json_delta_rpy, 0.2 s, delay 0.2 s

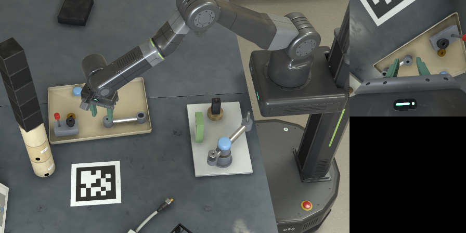R 718 116 854, -1 0 -100, 91 -41 -1, 46. Base. Camera 616 1306 2353, -7 -61 -79, -99 10 1

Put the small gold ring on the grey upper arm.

{"arm": {"position": {"x": 37.4, "y": -22.1, "z": -11.4}}}
